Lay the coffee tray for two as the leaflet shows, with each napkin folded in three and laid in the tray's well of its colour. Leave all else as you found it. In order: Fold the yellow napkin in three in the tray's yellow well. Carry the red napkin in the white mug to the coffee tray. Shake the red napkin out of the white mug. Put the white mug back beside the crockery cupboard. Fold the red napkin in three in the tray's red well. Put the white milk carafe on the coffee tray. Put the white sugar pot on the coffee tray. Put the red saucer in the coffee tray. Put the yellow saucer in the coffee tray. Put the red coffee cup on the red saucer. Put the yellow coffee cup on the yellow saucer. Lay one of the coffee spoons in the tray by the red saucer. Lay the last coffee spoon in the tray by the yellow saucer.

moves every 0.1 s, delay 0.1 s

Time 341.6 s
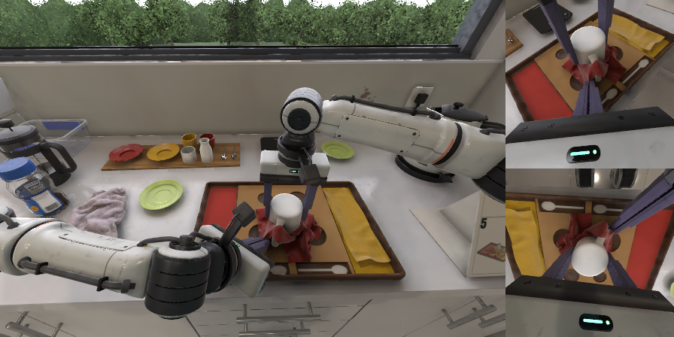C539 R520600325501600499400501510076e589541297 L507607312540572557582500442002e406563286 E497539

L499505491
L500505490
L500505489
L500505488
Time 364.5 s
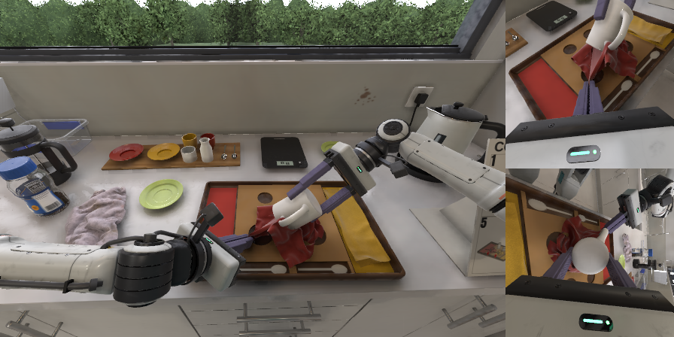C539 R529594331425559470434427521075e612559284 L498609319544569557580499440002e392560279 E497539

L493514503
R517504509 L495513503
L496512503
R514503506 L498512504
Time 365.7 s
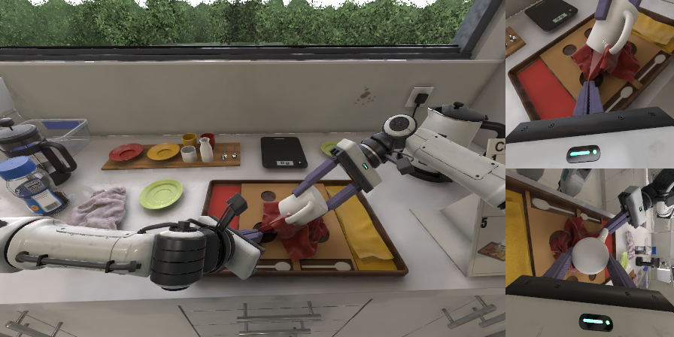C539 R533594333427563473432430520075e613556283 L504609322539573557582501443002e403559286 E497539

hold
hold
hold
L500500500500500500500
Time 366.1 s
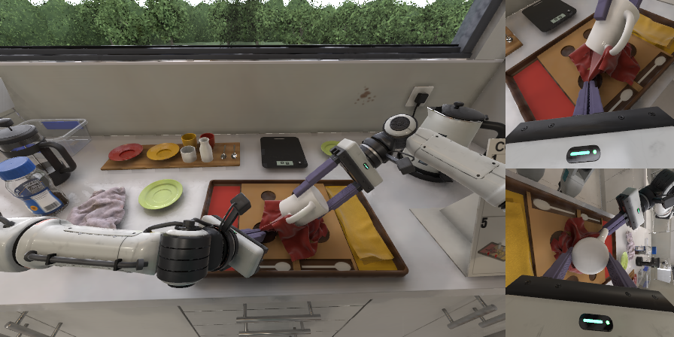C539 R533594333427563472432430520075e613556283 L505610323540572557582500443002e403560286 E497539

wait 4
L500501501500500500540
L500501501500500500540
L499501500500500500540
L499501500500500500540
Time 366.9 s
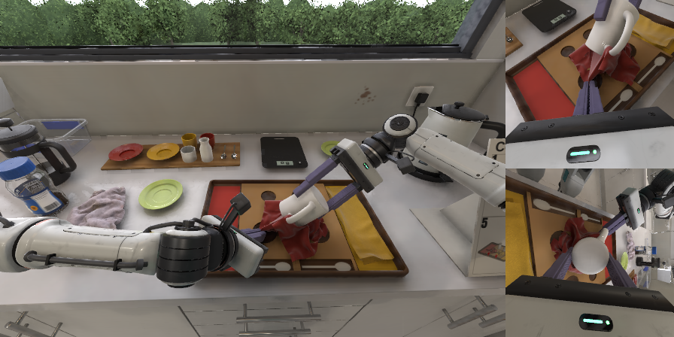C539 R533594333427563472432430520075e613556283 L505610323540572557582500442002e402560285 E497539

L500501500500500500537
hold
R499500500
hold
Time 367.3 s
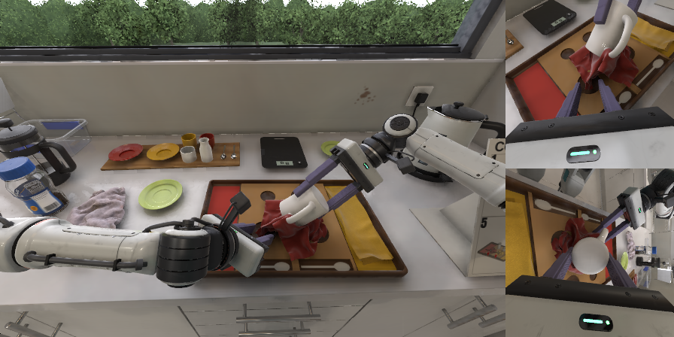C539 R534593334427563472432430520075e613555284 L507608325541571557581500442043e403559287 E497539

hold
hold
R498500499499502500500 L496506498498499502500
R498499499498504499500 L495505497497499502505
R497496498497507497500 L494502496
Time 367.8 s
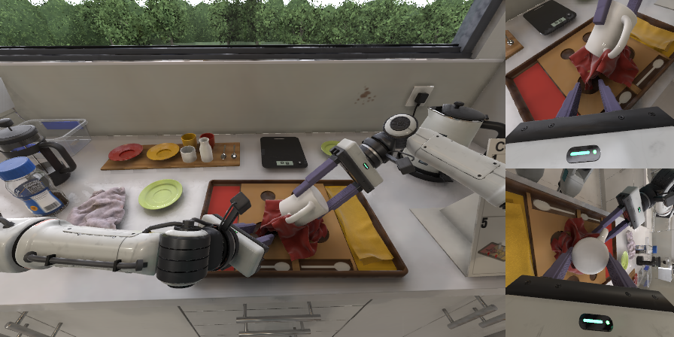C539 R533594333427563473432431523075e613556282 L506609323541571557582500442043e402560285 E497539

R496493496495509496500 L493498495
R495492496495511496500 L494493495
R496493496495511496500 L497489496
R497494496494512495500 L498489496
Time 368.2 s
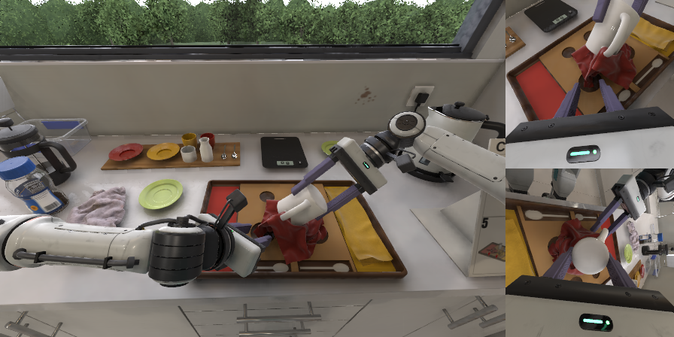C539 R531594330428567481432438538075e617556277 L504609320540573556582500442048e401560285 E497539

R496495496494512495500 L498490497500500501504
R495496496494511496500 L498491496
R495497497494511496500 L498493496500501500500
R495498497495512495500 L497495496499502500500
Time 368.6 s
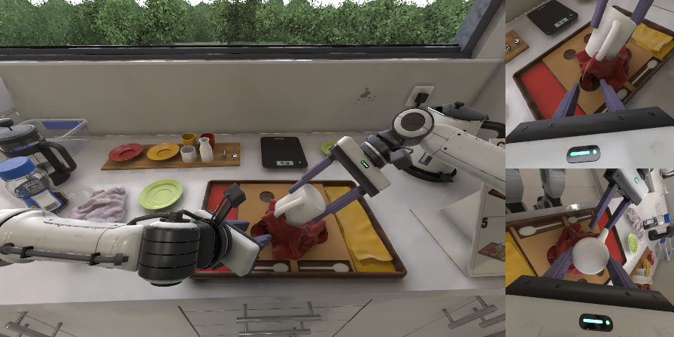C539 R529592328430571487436447556075e619554275 L503605319540573556581500442052e400558285 E497539

R495499496495512495500 L498495495499502501500
R495499497495511496500 L498496494499502501500
R495500498494511496500 L498497494499502501500
R494500497494512495500e501491501 L498497495499502501500
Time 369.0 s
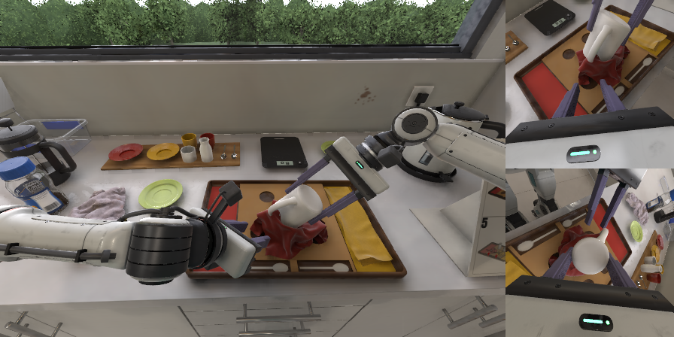C539 R526592327434575494444457571075e620552275 L502603316540574553579500439052e399556284 E497539

R494500497495512495500 L498497494
R495500497495512495500 L498497494499502500500
R495501497494511495500 L498497494499502501504
R494501497494511496500 L497497495499502501500
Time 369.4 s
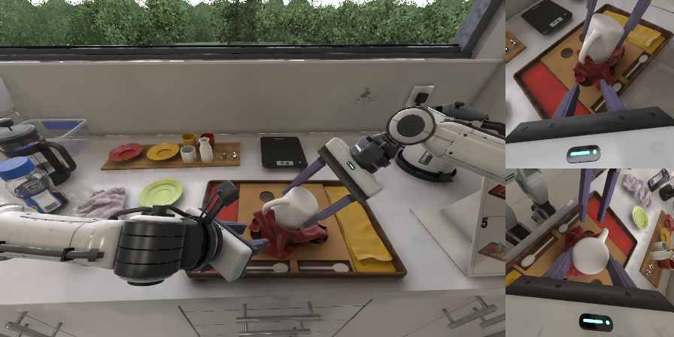C539 R524591327440580499454467583075e620546278 L501599315541576551578500438052e398552284 E497539

R494501497494512496500 L498497494499502501500
R495501497495512495500 L498497494499502501500
R496500498495512495500 L498497494499502501500
R496502499494512495500 L497497495499502500500e496493498
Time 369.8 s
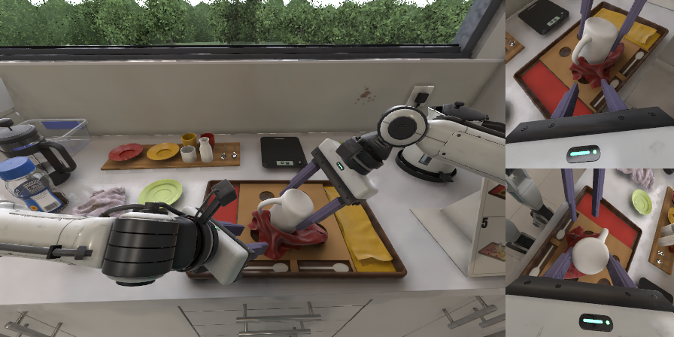C539 R522594325446584503469477592075e618547278 L500600311542577548576500435056e396553284 E497539

R497503499494511495500 L498498497
R497503500495511495500 L499499498
R498503502495512495500
R499505503495512495500
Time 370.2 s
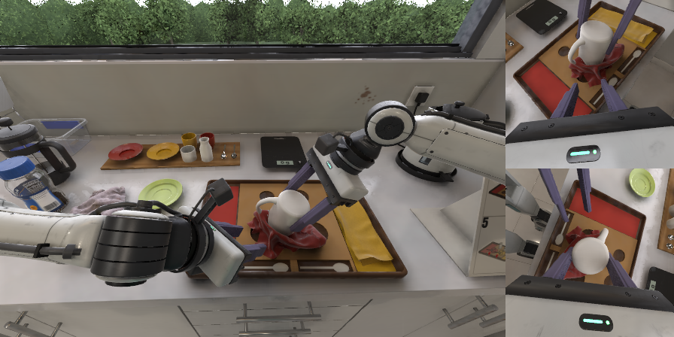C539 R520595325454589504485488598075e614545282 L499599310542577548575500434056e395551283 E497539

R500505503495512496500
R500505503495511496500
R500504503495510496500e491494508
R499503502496508496500
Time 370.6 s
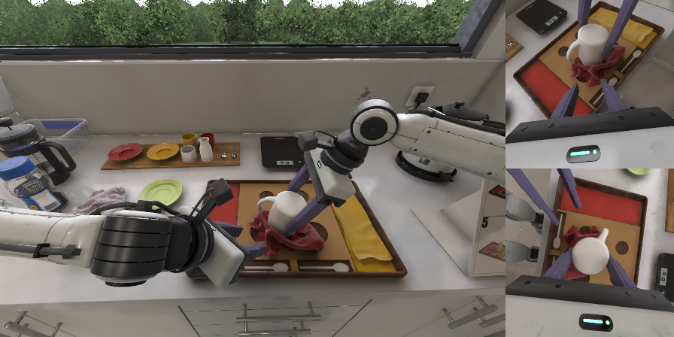C539 R520598327461592504502496600075e611544286 L499599310542577548575500434056e395551283 E497539

R500502501498505498500
R500501500499502499500
R501501500
hold
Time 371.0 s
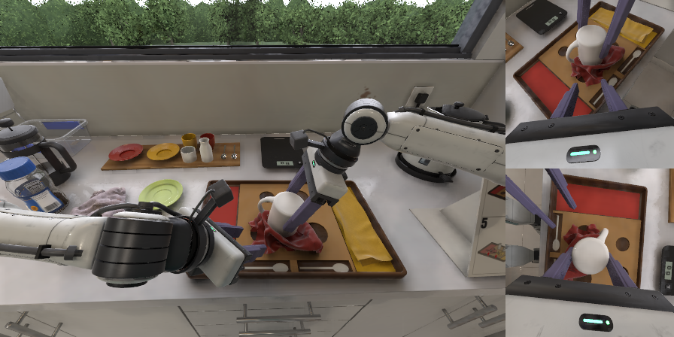C539 R520596329464593504506498600075e610541289 L499598311542577548575500434056e395549284 E497539

hold
R500501500
R500502500499500499500
R500503500498500497500
R499504500498500496500
R499504500497500496500
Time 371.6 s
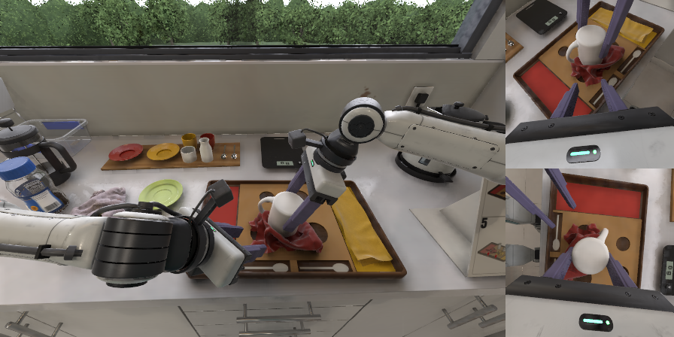C539 R520596329466594503506499600075e607540290 L499598311542577548576500434056e395549284 E497539

R500504500497500496500
R500505499498500497500
R500504499498500498500
R501504499
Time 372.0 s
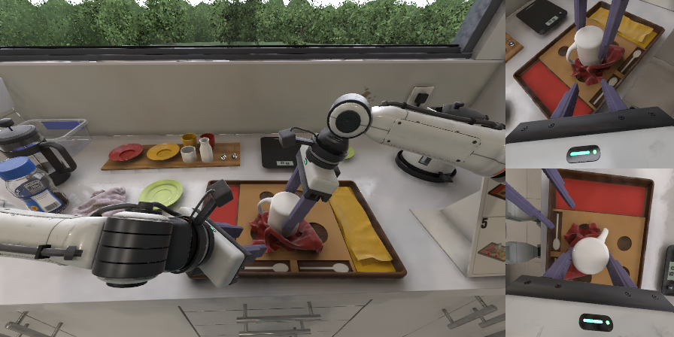C539 R519597329471596500506501600075e604540293 L499598311542577548576500434056e395549284 E497539

hold
hold
R500499500500500500500
hold
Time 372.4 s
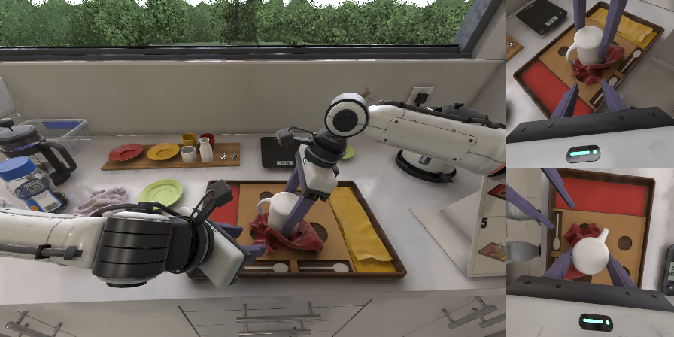C539 R519597329472596500506502600075e604540293 L499598311542577548575500434056e395549284 E497539

hold
hold
R500500500500500500526
hold
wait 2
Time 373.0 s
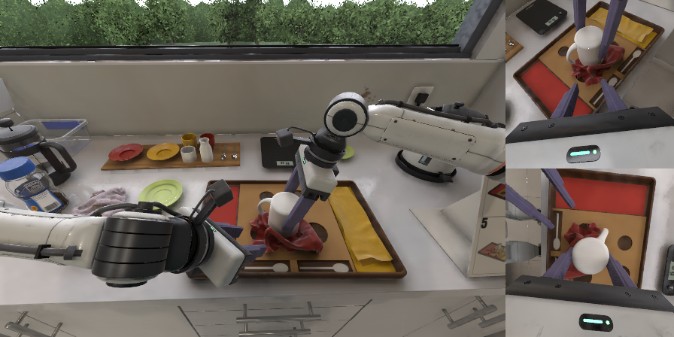C539 R519599328472596500506502600088e604542291 L499600310542577548575500434056e395552283 E497539

hold
hold
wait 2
R500503500500502500500
R501505499499505499500
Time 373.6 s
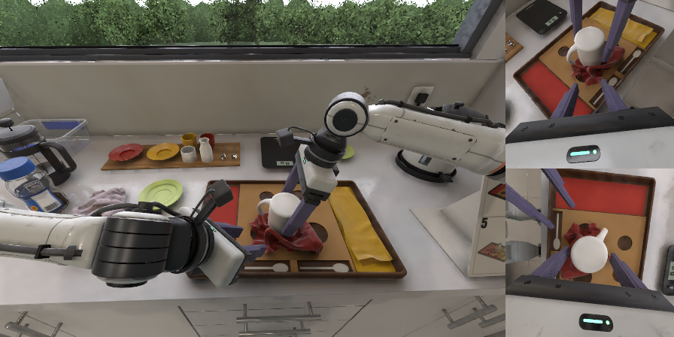C539 R519599328472596500507502600101e604542291 L499600310542577548575500434056e395552283 E497539

R501504499498509497500
R500502500498512496500
R499501501498513496500
R499501501498514496500
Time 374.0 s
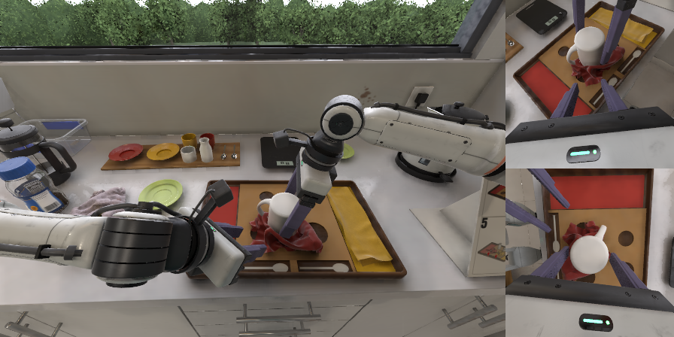C539 R519601328476597501521504598101e602541293 L499600310542577548575500434056e395552283 E497539

R500501501498515496500
R500501501498515496500
R500501500498515496500
R500501500498515496500
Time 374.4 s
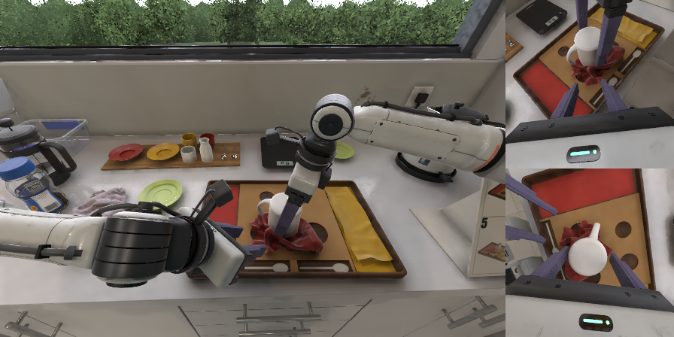C539 R519601328482598503543505590101e599540294 L499600310542577548575500434056e395552283 E497539

R500501501498515496500
R500501501498515496500e490494505
R500501500498515496500e492494504
R499501500498514496500e492496504
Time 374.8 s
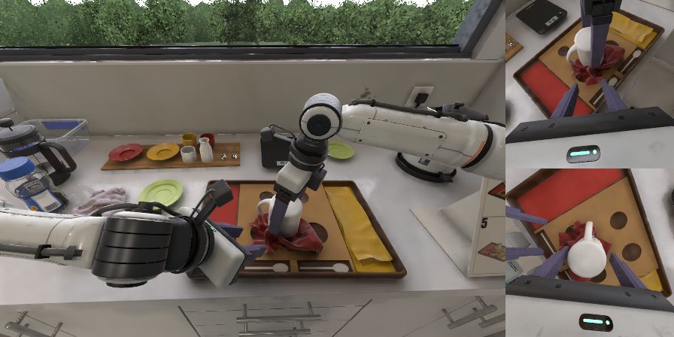C539 R520602329489599503563504577101e595538296 L499600310542577548575500434056e395552283 E497539

R500501500498514496500
R500501500498515496500
R500501500498514496500
R500501500498513497500
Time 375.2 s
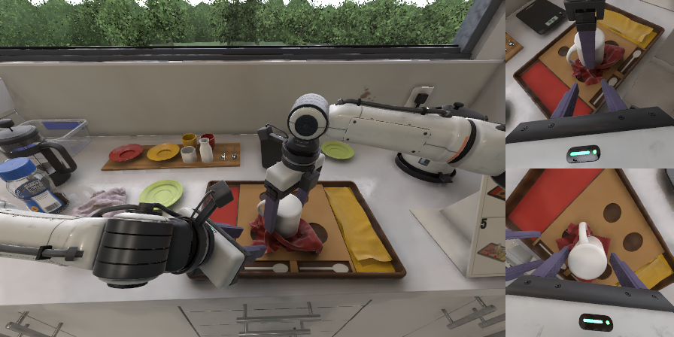C539 R520602327496600502580502561101e591537297 L500600309543577548575500433056e395552283 E497539

R500501500499509498500
R500500500499506498500
hold
hold
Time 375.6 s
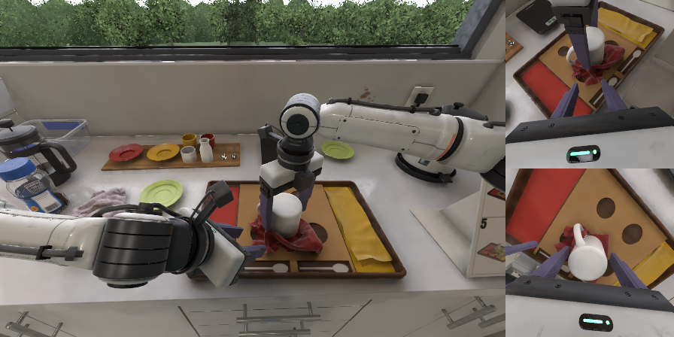C539 R521605328499600500586500551101e590540298 L501602309542577548575500434056e397554281 E497539

hold
R499500499500500500460
R497501498500500500460
R498501498500500500460
hold
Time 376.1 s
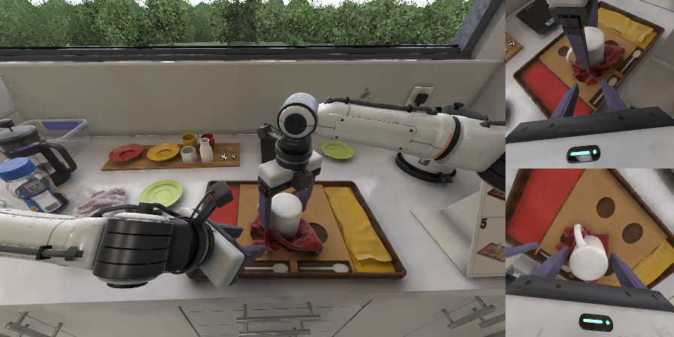C539 R520605327500600500586500551101e589540299 L501602309542577548575500434056e397554281 E497539

R500500500500500501460
R500500500500500501460
R500500500500500500490
R499500500500500500490
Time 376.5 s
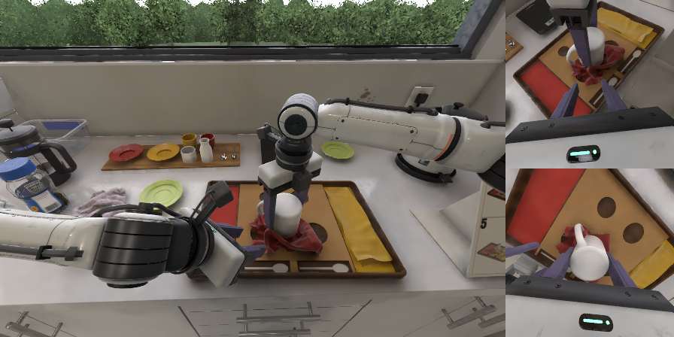C539 R520605327499600500586501551077e590540299 L501602309542577548575500434056e397554281 E497539

R499500500500500500490
hold
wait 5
R500496500
R500492500
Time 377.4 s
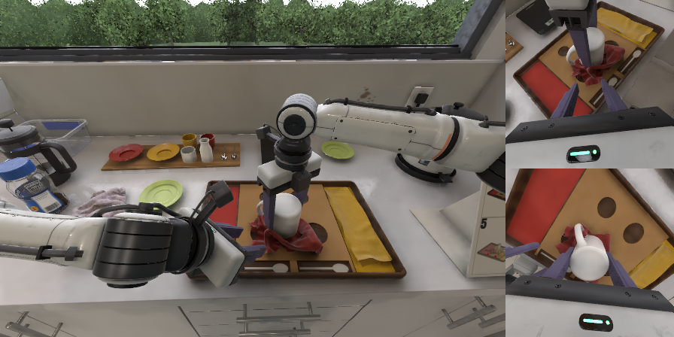C539 R520605327500600500586500551077e590540299 L501602309542577548575500434056e397554281 E497539

R500486501
R500481501
R500476500
R499474500
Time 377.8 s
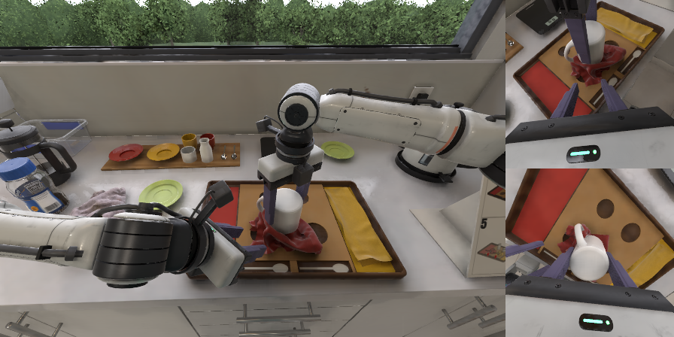C539 R520599327499600500586501551077e589536298 L501602309542577548575500434056e397554281 E497539

R500476500e498486499
R500479500e499487499
R501484500e499491499
R500490500
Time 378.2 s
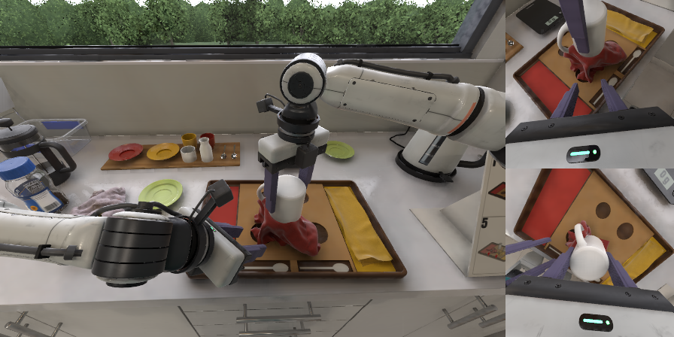C539 R519586328499600500586501550077e587529299 L499600310542577548575500434056e395551283 E497539

R500496500
hold
hold
hold
hold
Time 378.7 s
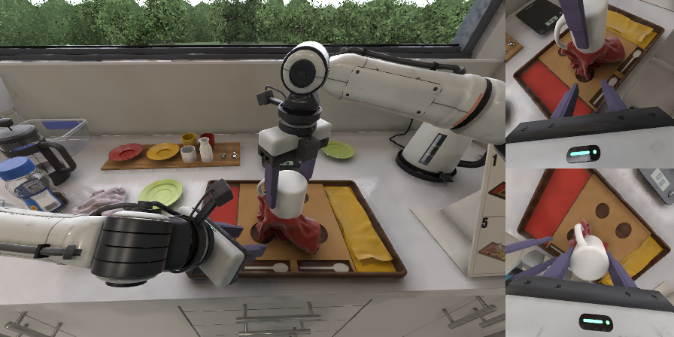C539 R519585328499600500586501550077e587528299 L499600310542577548575500434056e395552283 E497539

L502500502500501500500
L504499504501503500496
L507498507502504499500
L510498510502505498500
L512499512502506498500
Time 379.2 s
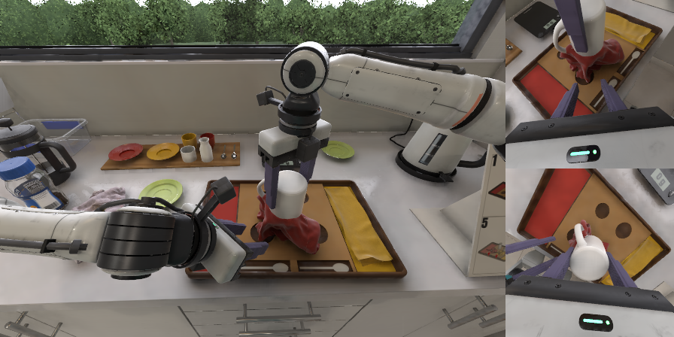C539 R519585328499600500586501550077e587528299 L502599312545576547572500431052e396552283 E497539

L513500513502505499500
L513503512501503499500
L513504512
L513504511
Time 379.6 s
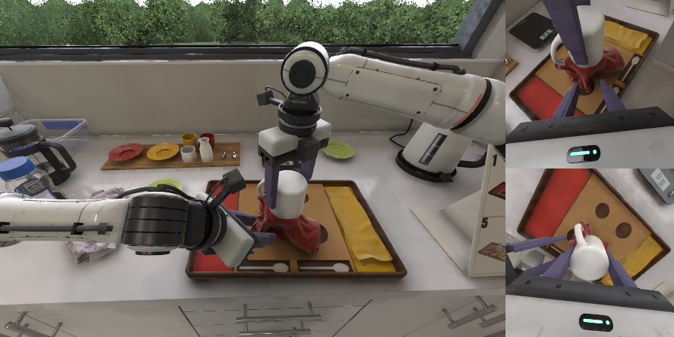C539 R519585328499600500586501550077e587528299 L508600318549574545567500426052e399553285 E497539

L512504510
L508504508
L504502505
hold
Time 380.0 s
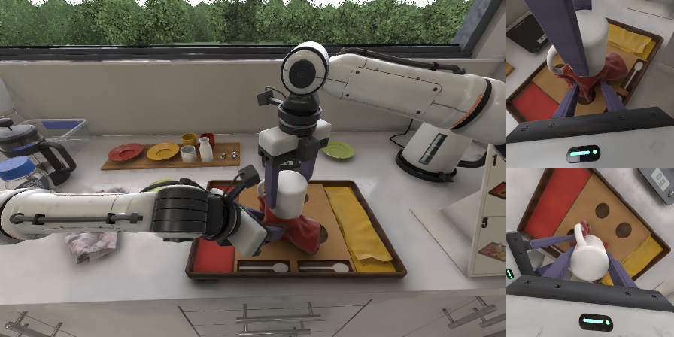C539 R519585328499600500586501550077e587528299 L512602322549574545568500426052e403554287 E497539

L501500500
hold
hold
L500500500500500500490
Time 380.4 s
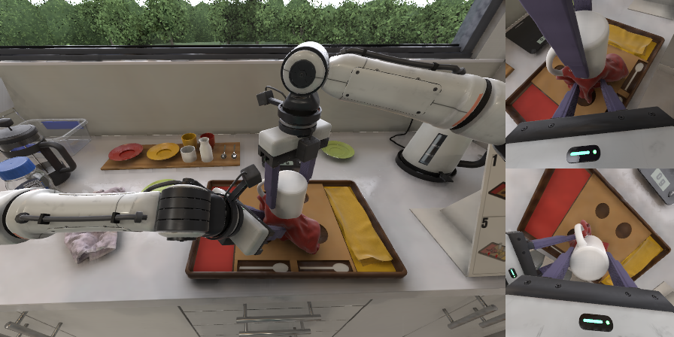C539 R519585328499600500586501550077e587528299 L512602322549574546568500426052e403554288 E497539

L500500500500500500490
L500500500500500500490
L500500500500500500490
L500500500500500500490
L500500500500500500490
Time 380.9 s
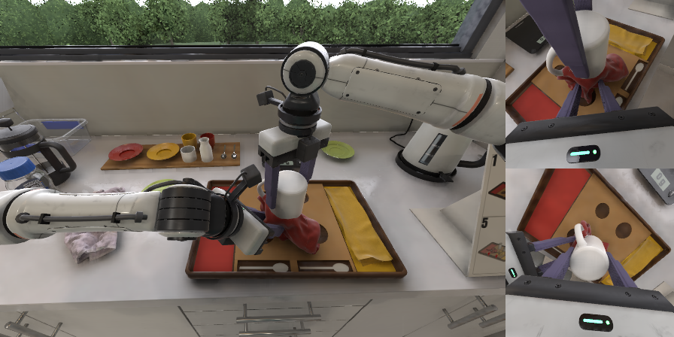C539 R519585328499600500586501550077e587528299 L512602322549574546568500426042e403554288 E497539

hold
L500499499500500500490
L500499499500500500490
L500500500500500500490
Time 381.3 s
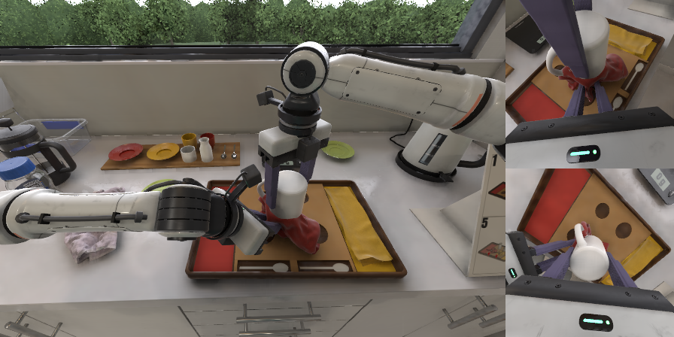C539 R519585328499600500586501550077e587528299 L512602322549574546568500426022e403554288 E497539

L500500500500500500490
L500500500500500500487
hold
hold
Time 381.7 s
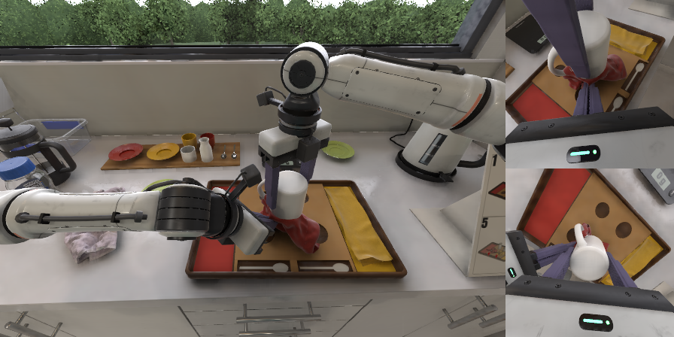C539 R519585328500600500586500551077e587528299 L512602322549574546568500426002e403554288 E497539

R499498500
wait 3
L500502499
L500505499
L500506499
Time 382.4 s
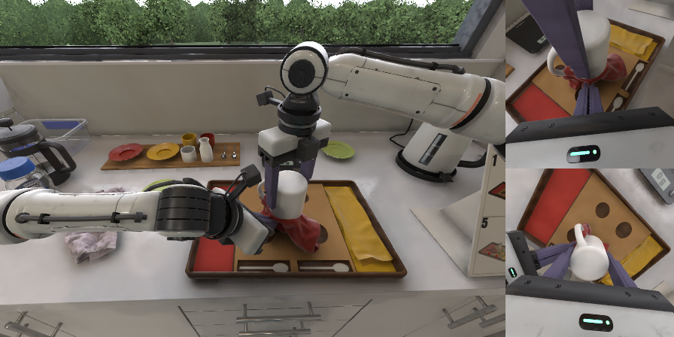C539 R519585328500600500586500551077e587528299 L512602322549574546568500427002e403554287 E497539

L500506499
L500507499
L500507499
L500507498
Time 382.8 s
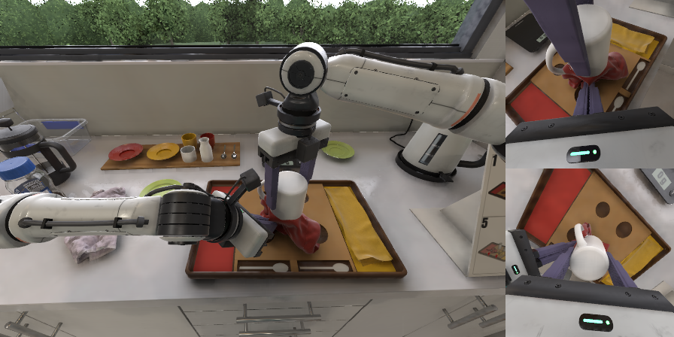C539 R519585328500600499586500551077e587528299 L512604323549574546568501427002e403556287 E497539

L500508498
L500508498e501500500
L500508498
L500509497
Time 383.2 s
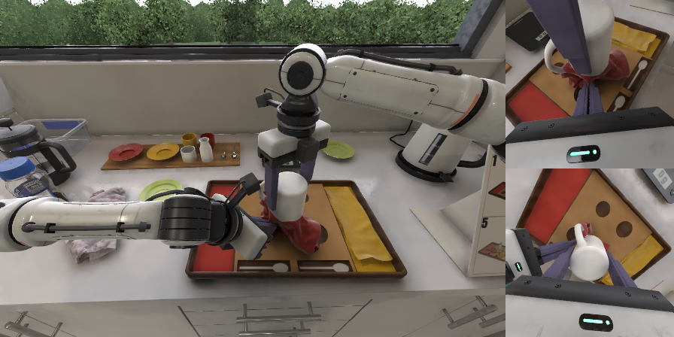C539 R519586328501600499586500551077e587528299 L512606323549573547568501427002e403556287 E497539

L500510497
L500510498
L499510498
hold
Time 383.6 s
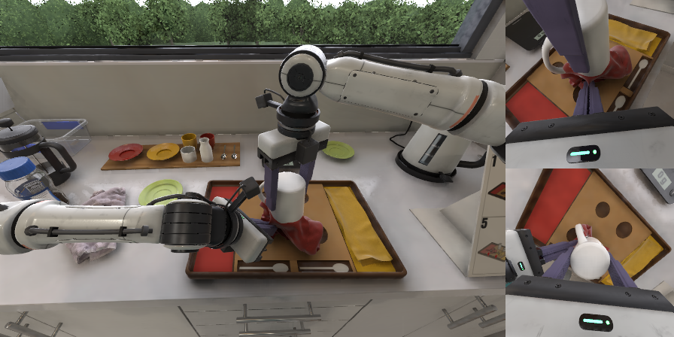C539 R519586328501600499586500551077e587529299 L512608323550573547568501426002e403558286 E497539

L498508497
hold
hold
hold
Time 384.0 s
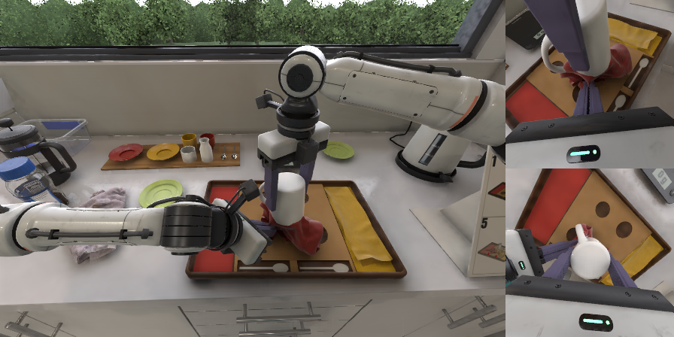C539 R519586328501600499586500551076e587529299 L512609323550573547568501427002e403558286 E497539

hold
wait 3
R499494502 L500506497
R500493501 L500507497
R500492501
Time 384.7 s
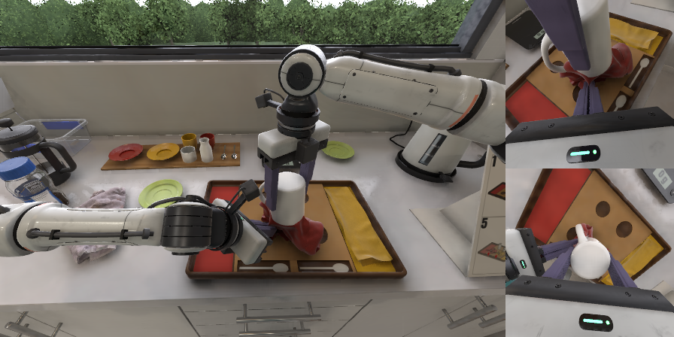C539 R519586328501600499586500551076e587528299 L512609323550573547568501427002e403558286 E497539

R500492501 L499508497
R499491501
R499491501 L499509497
R499490501 L499510496
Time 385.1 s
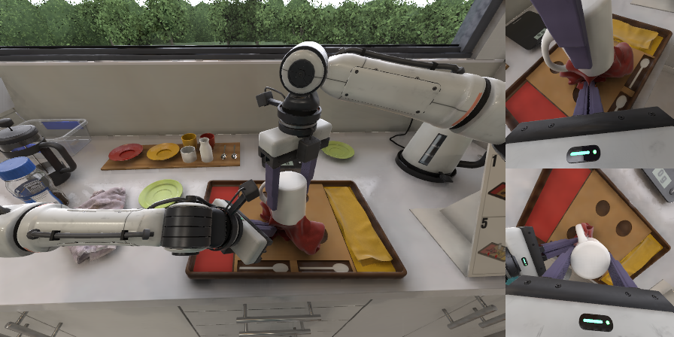C539 R520585327501600499586500551076e587528299 L512609323550572547568501427002e403559286 E497539

R500490501
R500489501 L498511496
R500489502
R500488502 L497513496
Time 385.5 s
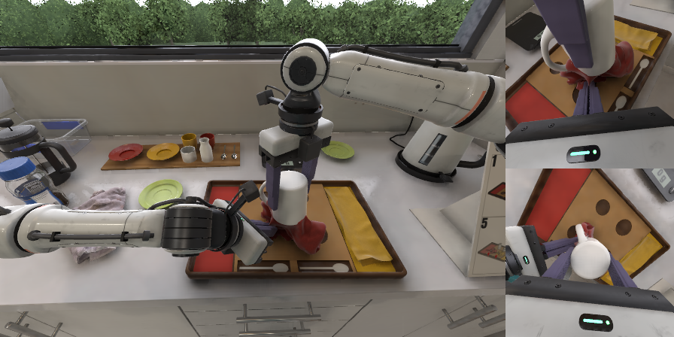C539 R520584327501600499586500551076e587528299 L513609323551572548568501426002e403559286 E497539

R500487502
L497514496
R499489502
hold
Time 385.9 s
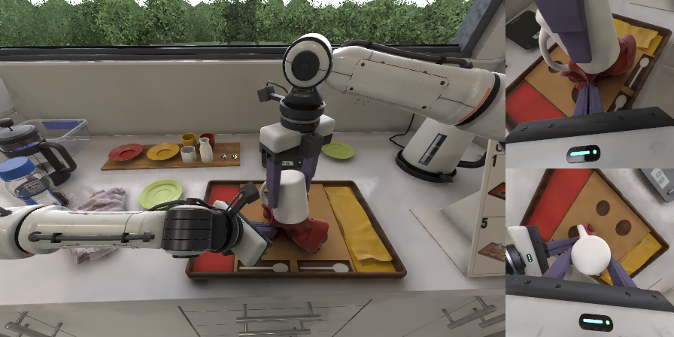C539 R520582327500600499586501551076e588527298 L513610323551573547567501426002e403559286 E497539

hold
hold
hold
hold
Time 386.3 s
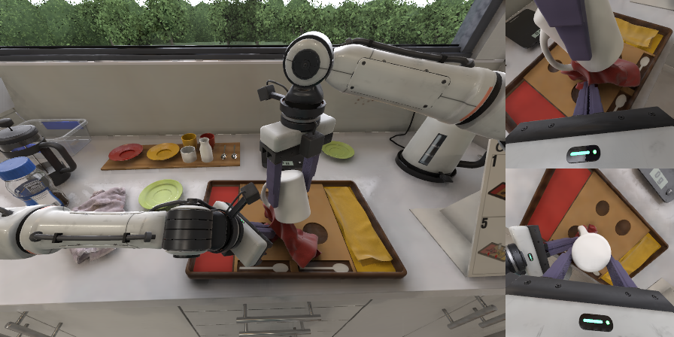C539 R520582327500600499586500551076e588527298 L513610323550573547568500426002e403559286 E497539

hold
R500493501
R500492501
R500491502
R501491501
R502491499 L496508500
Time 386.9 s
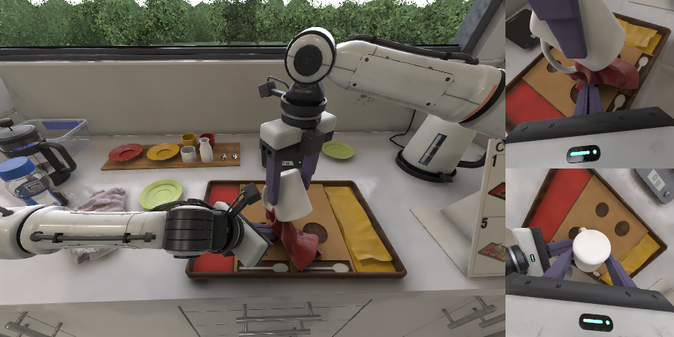C539 R520580327499600501586501550076e588526298 L513610322551573546567500426002e403559286 E497539

R502491499
R502491500
R502490500
R502489499
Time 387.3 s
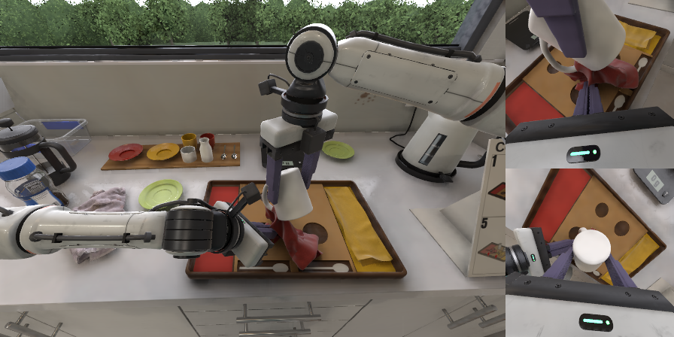C539 R520579327499600501587500550076e588526298 L513610322551572546567500426002e403559286 E497539

R502488499
hold
hold
hold
R502495500
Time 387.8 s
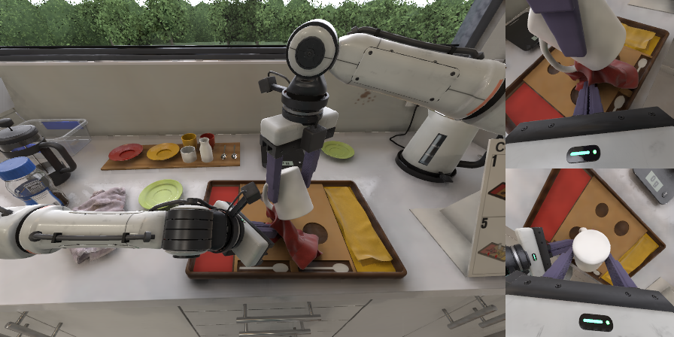C539 R519578327499600501587500550076e588526298 L513609322551572547567500426002e403559286 E497539

R502497500 L495512499
R502499500 L495510500
R502501500
R502502499 L496507500
